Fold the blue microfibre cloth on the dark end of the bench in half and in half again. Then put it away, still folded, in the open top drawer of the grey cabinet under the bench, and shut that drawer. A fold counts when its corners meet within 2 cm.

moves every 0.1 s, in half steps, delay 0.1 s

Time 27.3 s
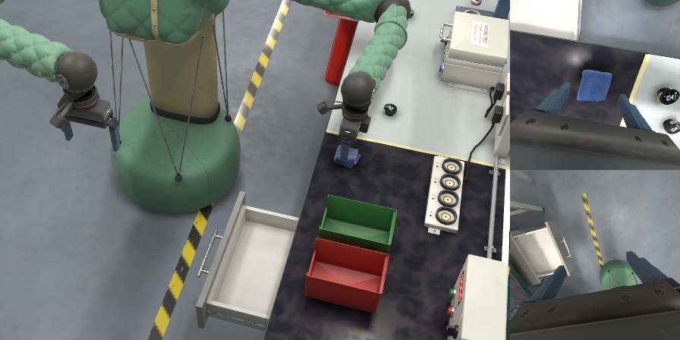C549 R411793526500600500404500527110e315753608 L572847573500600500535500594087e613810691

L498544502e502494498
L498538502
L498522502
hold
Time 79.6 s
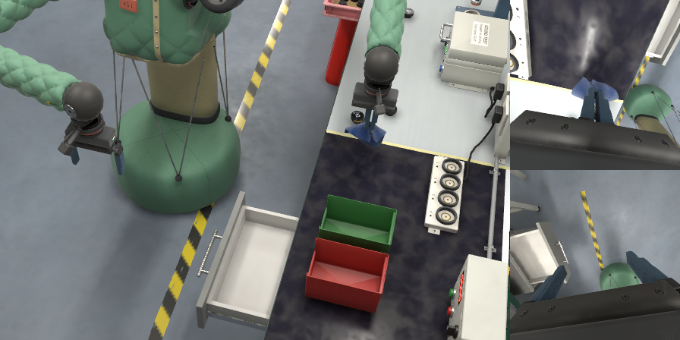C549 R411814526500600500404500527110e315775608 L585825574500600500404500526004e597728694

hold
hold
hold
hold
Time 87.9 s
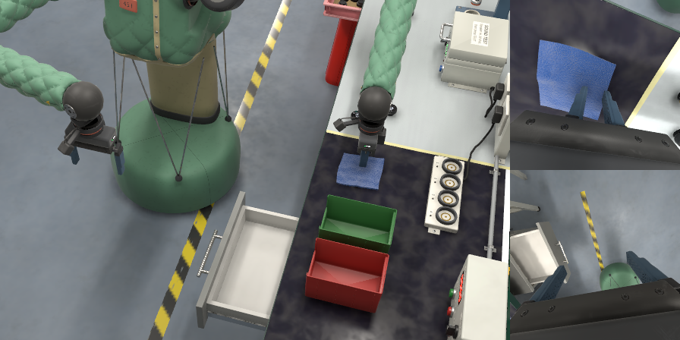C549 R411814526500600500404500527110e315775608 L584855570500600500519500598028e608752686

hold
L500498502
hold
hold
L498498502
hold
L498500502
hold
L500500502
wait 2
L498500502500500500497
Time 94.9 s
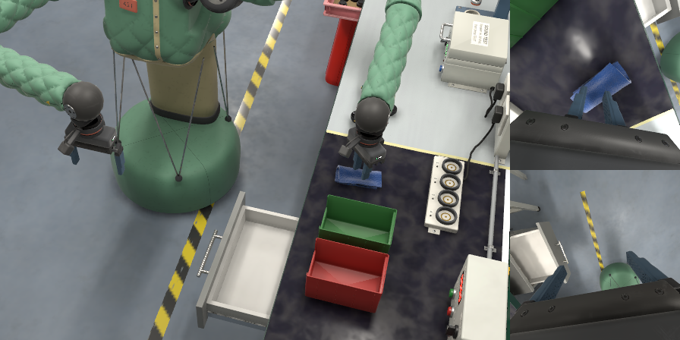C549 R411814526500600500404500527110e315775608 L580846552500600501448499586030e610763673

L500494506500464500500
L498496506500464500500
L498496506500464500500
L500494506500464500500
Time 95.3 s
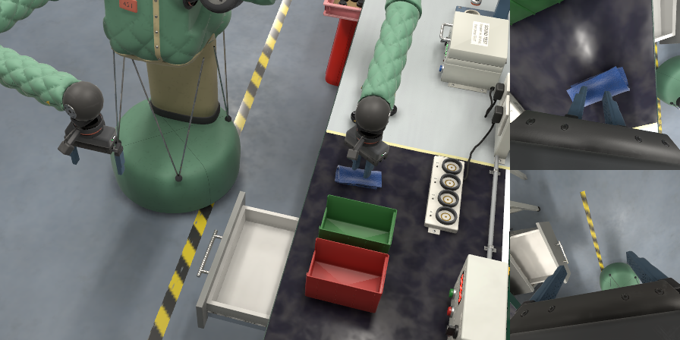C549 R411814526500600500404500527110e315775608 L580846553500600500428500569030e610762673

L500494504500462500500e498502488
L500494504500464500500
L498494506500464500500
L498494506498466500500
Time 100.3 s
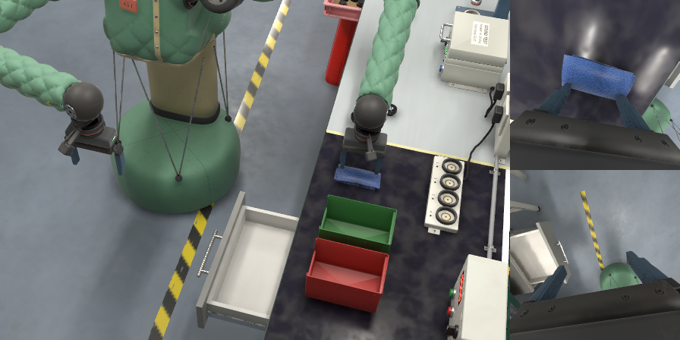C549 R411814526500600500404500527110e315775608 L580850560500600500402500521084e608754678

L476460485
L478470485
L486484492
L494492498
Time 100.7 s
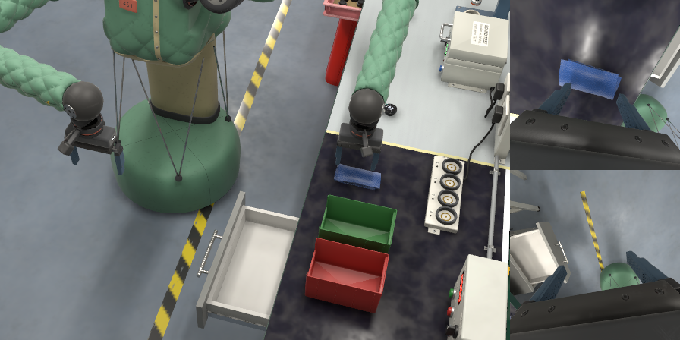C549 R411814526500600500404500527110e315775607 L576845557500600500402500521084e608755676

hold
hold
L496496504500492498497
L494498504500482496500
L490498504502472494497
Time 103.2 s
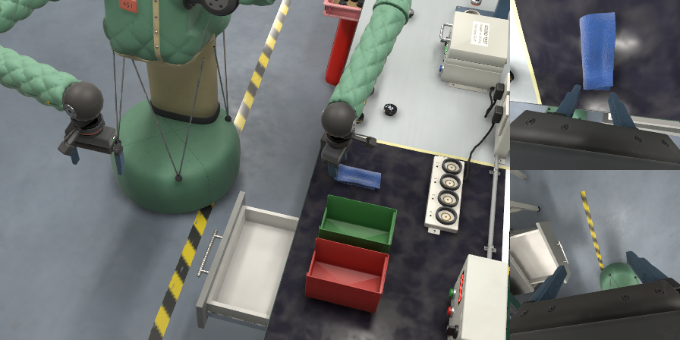C549 R411814526500600500404500527110e315775608 L564849559510598517453520414051e605756662

L500520504
L498510502500500500497
L498502502
L500498502500500500497
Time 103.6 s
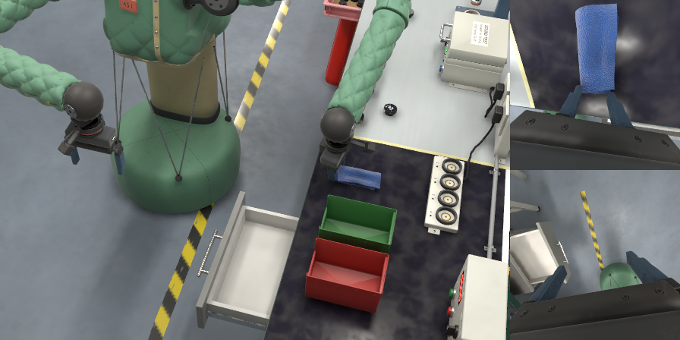C549 R411814526500600500404500527110e315775608 L564854559510598517453520414045e605758661

hold
L498496504498500500497
L498496504
L500498502500500500497
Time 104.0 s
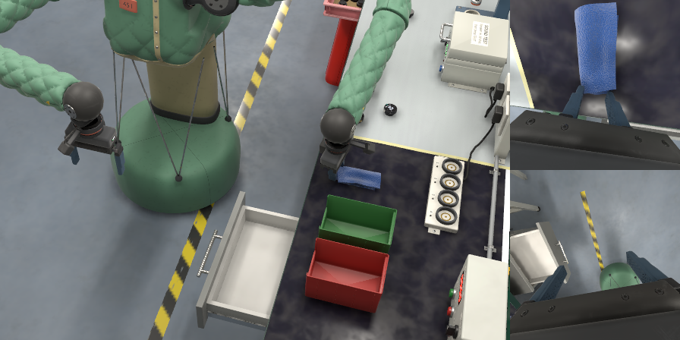C549 R411814526500600500404500527110e315775608 L564854560510598516453519414039e605758662

L500500502
L500502502500500500497
hold
L500498504500500500497
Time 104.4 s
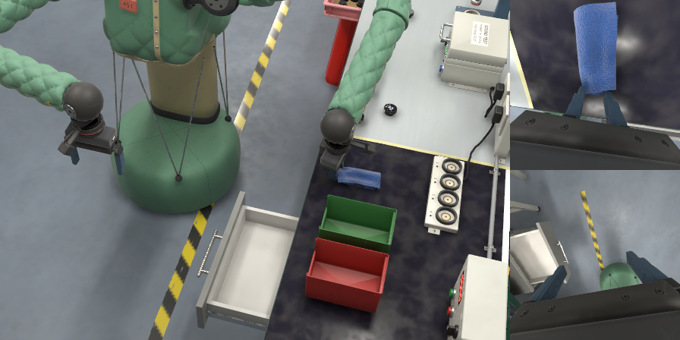C549 R411814526500600500404500527110e315775608 L564854559510598517453519414033e606758661

hold
L498496504500502500497
hold
L500496502500500500497
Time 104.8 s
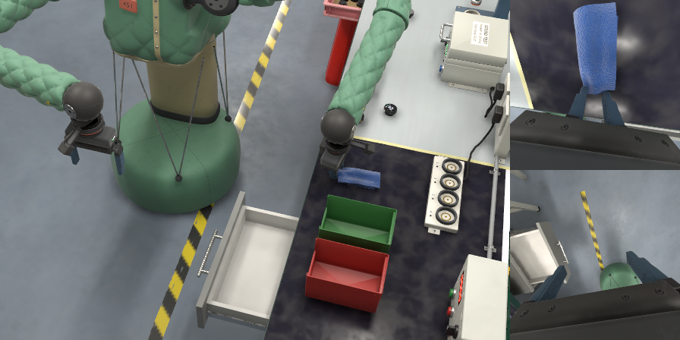C549 R411814526500600500404500527110e315775608 L564854560510598517452519414027e606758662

L500498502
L498498502500500500497
L498498504
L500498504498500500497
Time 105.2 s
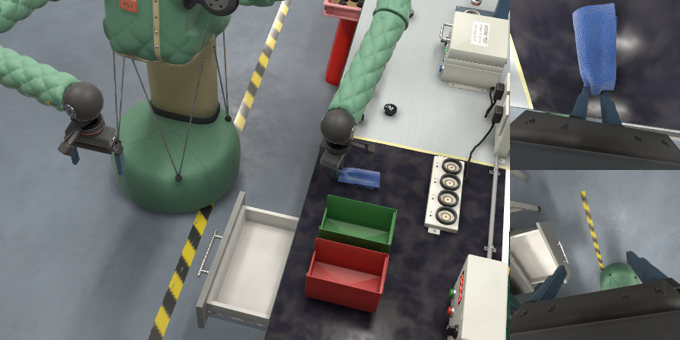C549 R411814526500600500404500527110e315775608 L564854560510598517452519414022e606758661

L500500504
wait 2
L500498502
hold
L500494504500500500505
L496482502
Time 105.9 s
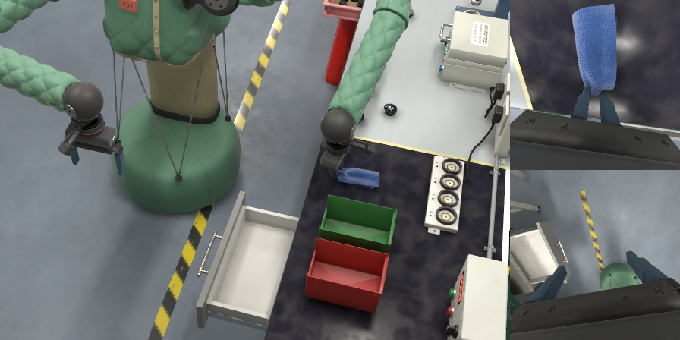C549 R411814526500600500404500527110e315775608 L565855560510598516453519414019e606758662

L494468500
L492460498502500500500
L494462500
L496474500
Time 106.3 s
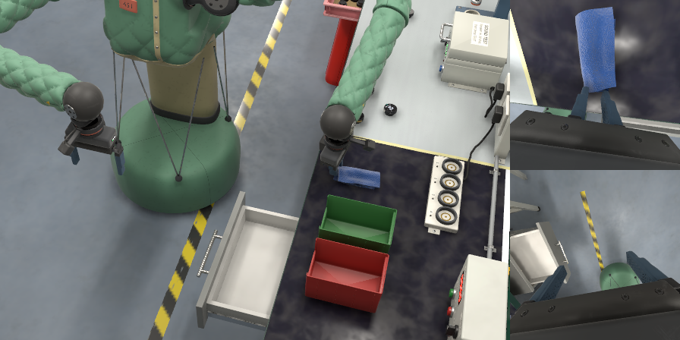C549 R411814526500600500404500527110e315775608 L563849559509598517453520414024e605757662

hold
hold
hold
L498496504500500500490
hold
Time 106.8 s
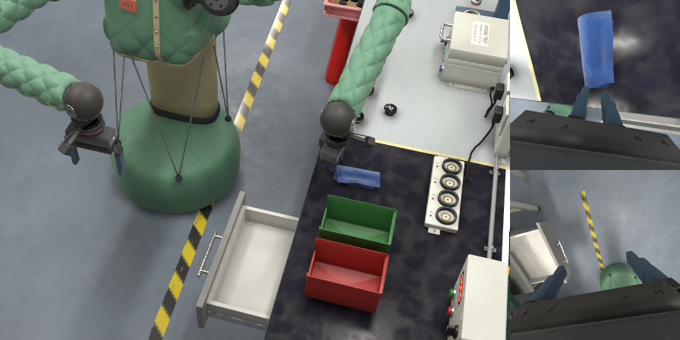C549 R411814526500600500404500527110e315775608 L563847559509598517453520414024e605757662

hold
L500496502
L500498502
L502506502502500498500
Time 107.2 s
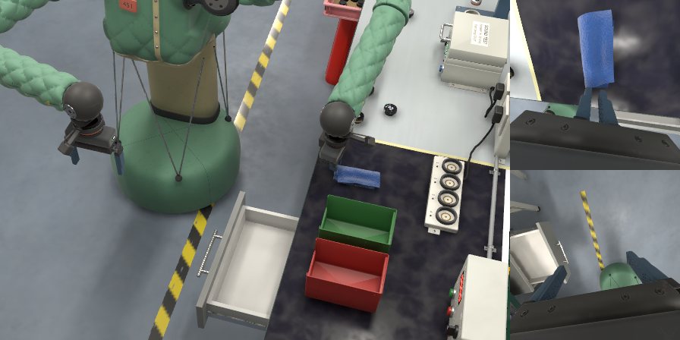C549 R411814526500600500404500527110e315775608 L563847559509598518453520414014e605757662

L504516502504500496500
L502520502
L500518502
L498516504
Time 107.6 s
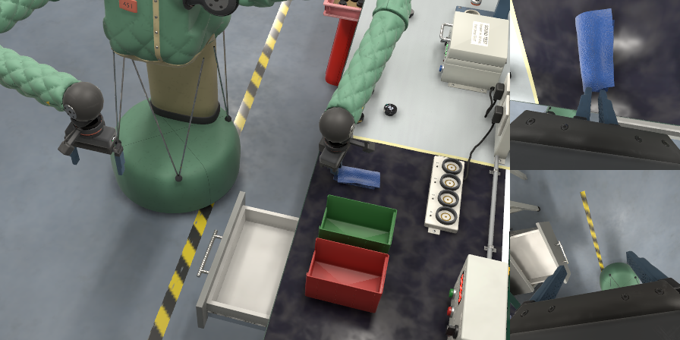C549 R411814526500600500404500527110e315775608 L564852559511597520453522415014e605759660

L498514504
L498508502
hold
hold
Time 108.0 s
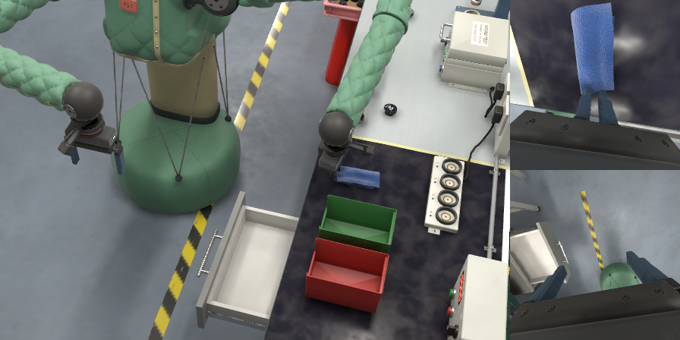C549 R411814526500600500404500527110e315775608 L564854559511597519453522415013e606761659

hold
hold
L500498504
hold
L500500504
hold
hold
L500498504500500500519
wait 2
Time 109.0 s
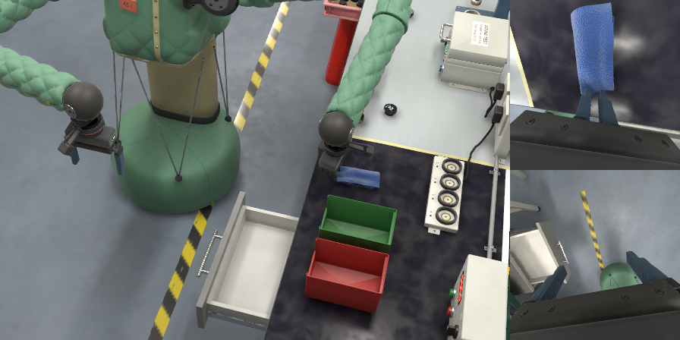C549 R411814526500600500404500527110e315775607 L564854559511598519453522415023e606760660

L498502502
hold
hold
hold
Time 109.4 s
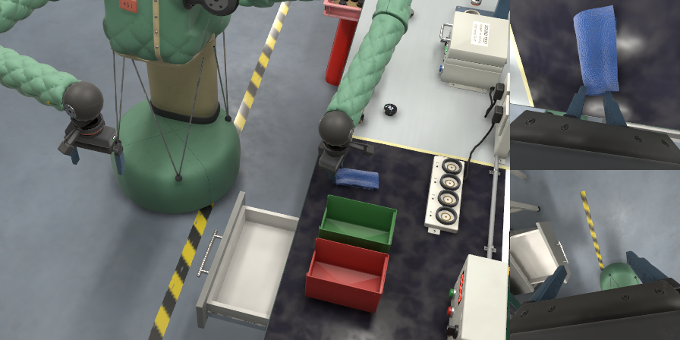C549 R411814526500600500404500527110e315775607 L564854559511598519453522414032e606761659

L500480504
L500464502500498500500
L498464498496488500500
L498474494492478502500
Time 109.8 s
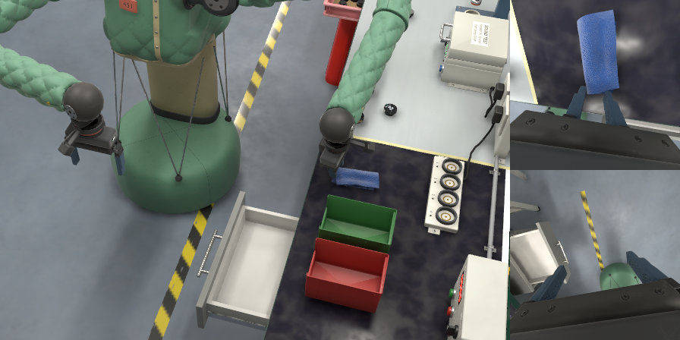C549 R411814526500600500404500527110e315775608 L564849558510598519456521413032e605758661

L498484492490472504500
L500490490488468504500
L500492490488466502500
L500490490488466502500
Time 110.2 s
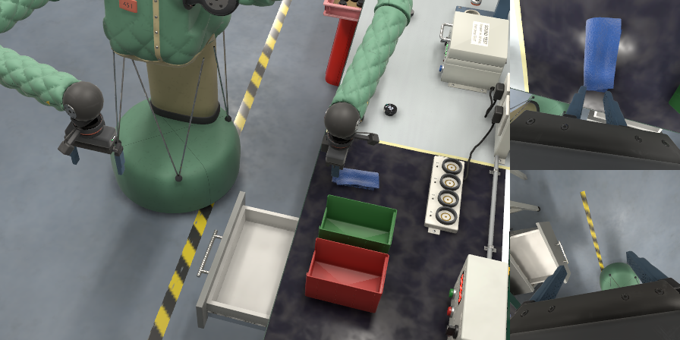C549 R411814526500600500404500527110e315775608 L564847556505599512477513404032e606757663

L498490488486468502500
L500492488488468502500
L500492490488470502500
L500492492490476502500
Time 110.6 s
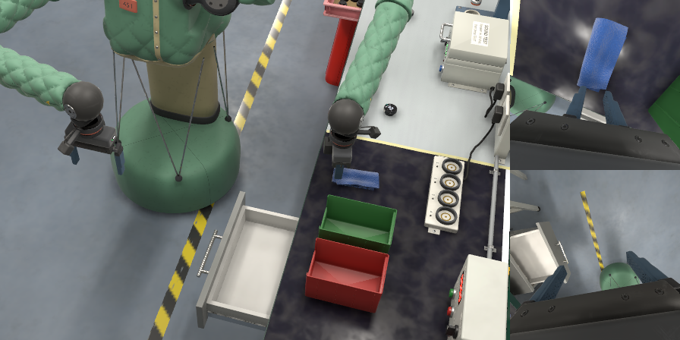C549 R411814526500600500404500527110e315775608 L564846553501600504500504400032e606755665

L498492494492482502500
L498496498496488502500
L500496500498494500500
L500496502498498500500
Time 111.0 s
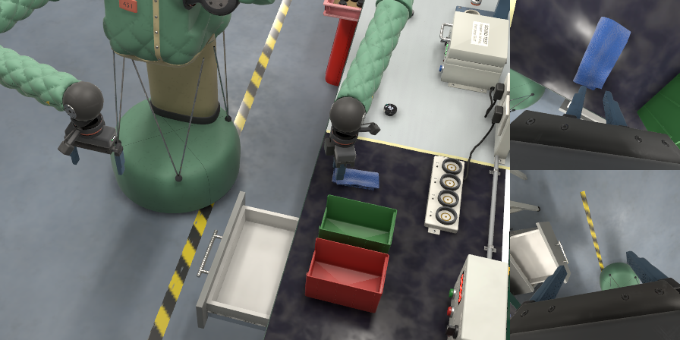C549 R411814526500600500404500527110e315775608 L564846551500600501510501400032e606754666

hold
hold
L498500502500494500509
L496504500500486500500
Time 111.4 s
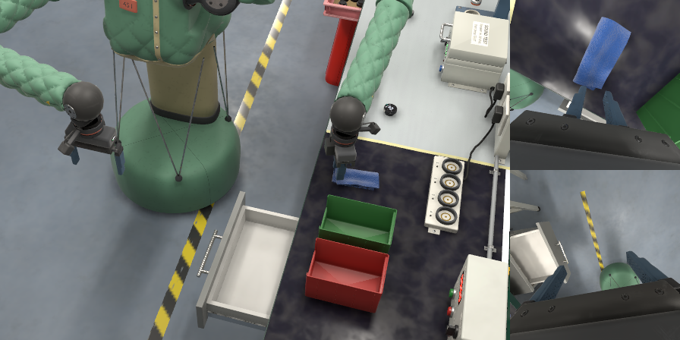C549 R411814526500600500404500527110e315775608 L564846551500600500512500401038e606754666

L494508498500480500500
L494510498500476500500
L494512500498476498500e499516478
L494512500498482498500e499514478
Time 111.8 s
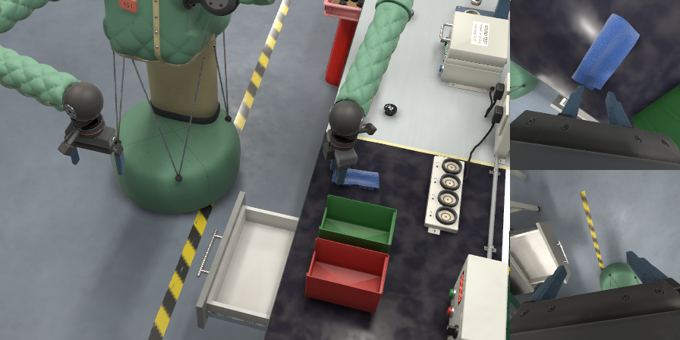C549 R411814526500600500404500527110e315775608 L563849551500600500528500404041e605755664

L496516502500490500500
L498520502
L500514502
hold
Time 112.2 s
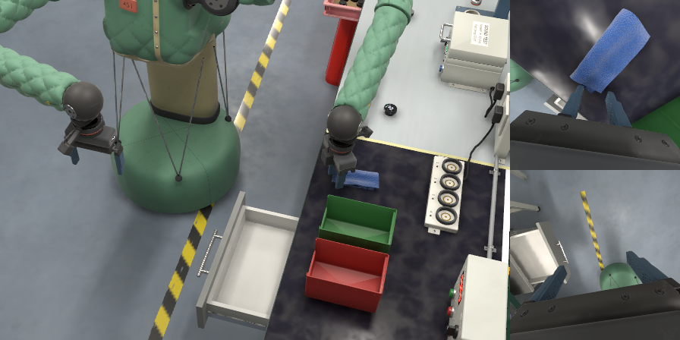C549 R411814526500600500404500527110e315775608 L563853550500600501532501405041e605756663

hold
L498496504
hold
hold
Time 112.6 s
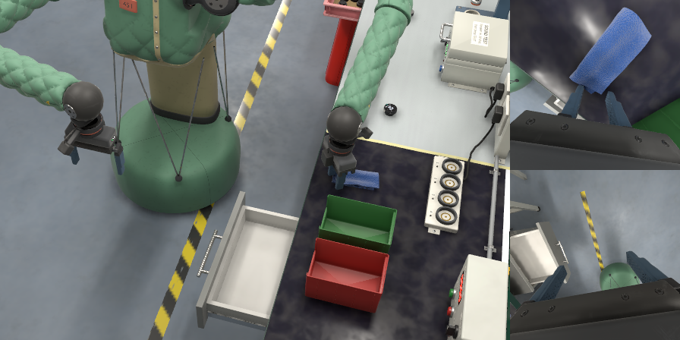C549 R411814526500600500404500527110e315775608 L563853550500600500532500405041e605756663

hold
L500498502
L498500502498500500500
hold
L500498504
L500500504
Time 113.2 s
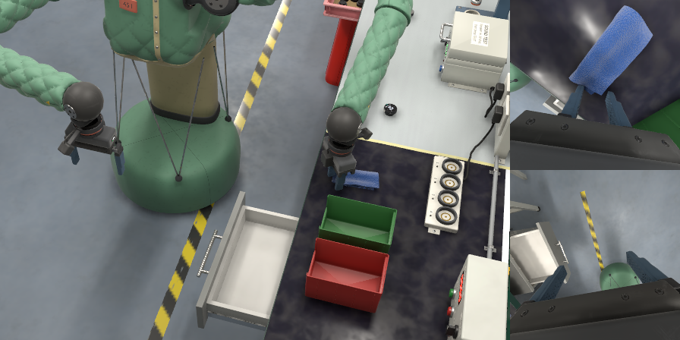C549 R411814526500600500404500527110e315775608 L563854550500600500532500405041e605756663

hold
L498500502
L500500502
hold
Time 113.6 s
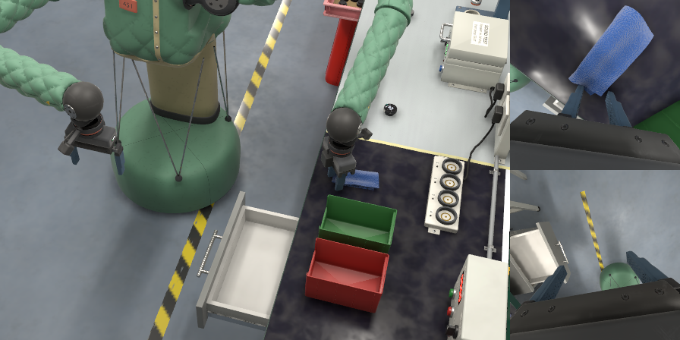C549 R411814526500600500404500527110e315775608 L563855550500600500532500405041e605757663

hold
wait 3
L498500502
hold
hold
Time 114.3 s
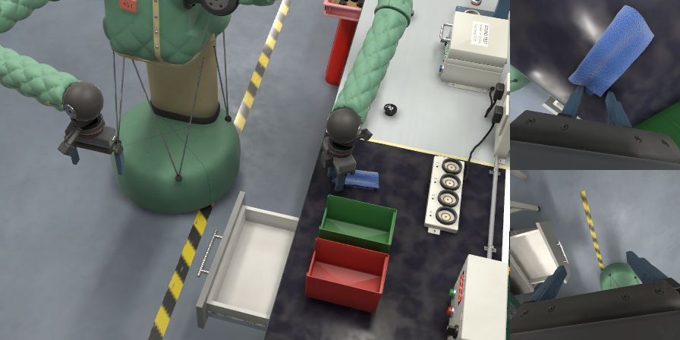C549 R411814526500600500404500527110e315775608 L563855550500600500532500405042e606757663

hold
L498486504
L498478504500498500500
L496486502
L492498502
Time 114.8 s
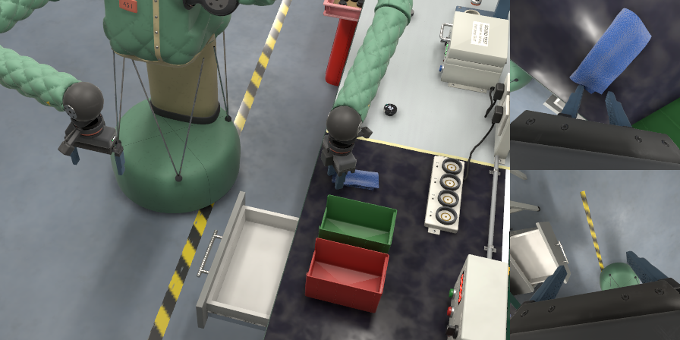C549 R411814526500600500404500527110e315775608 L562853550500600500533500405041e605756663

L494502502
hold
hold
L498496504
hold
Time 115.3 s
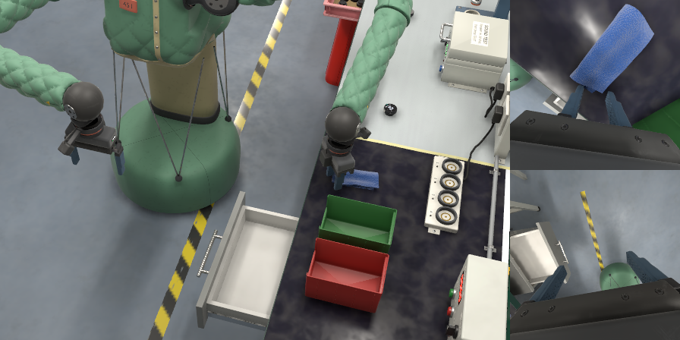C549 R411814526500600500404500527110e315775608 L562853550500600500533500406041e605757663

hold
hold
L500498502
L500500502498502500500
L500500502
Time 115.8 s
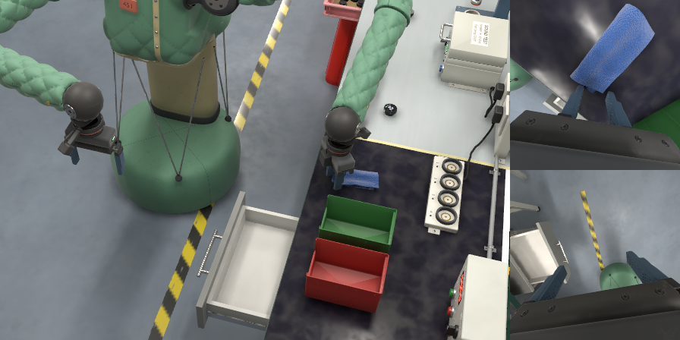C549 R411814526500600500404500527110e315775608 L562854550500600500532500405041e605757663

L500500502
hold
L498500502
hold
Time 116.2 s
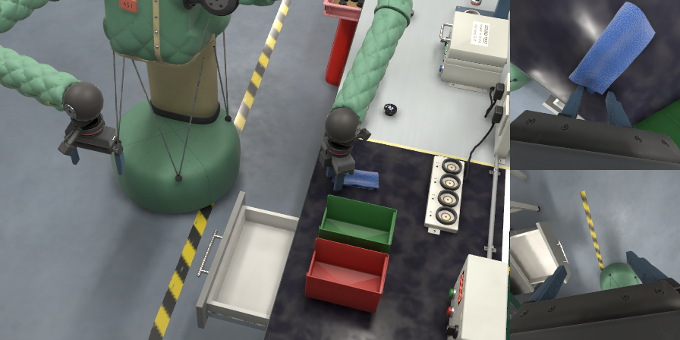C549 R411814526500600500404500527110e315775608 L562855550500600499532499405041e606757663

L498500504
L500500504
hold
hold
hold
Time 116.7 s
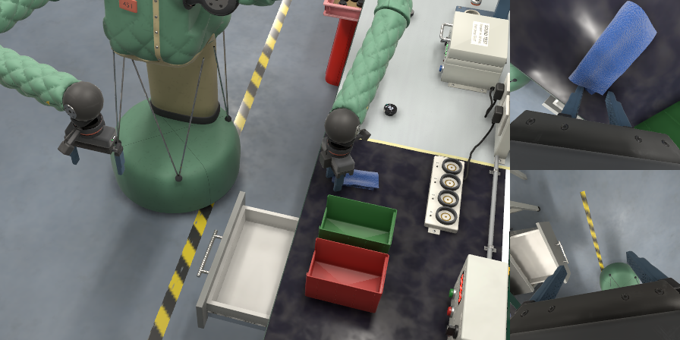C549 R411814526500600500404500527110e315775608 L562855550500600499532500405041e606757663

hold
L498500502
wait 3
L500498504500500500497
hold
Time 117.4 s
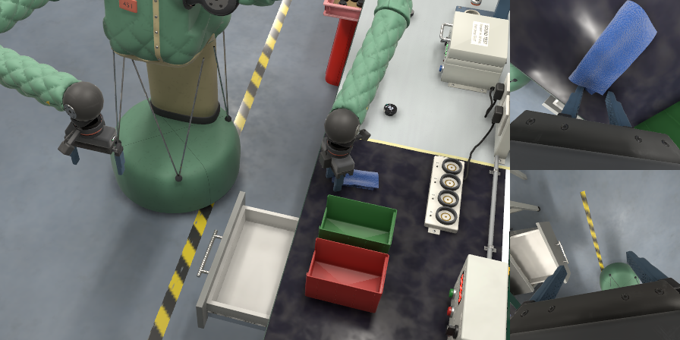C549 R411814526500600500404500527110e315775607 L562855550500600500532500405038e606757662

L500500502500500500497
hold
L498498502498500500497
hold
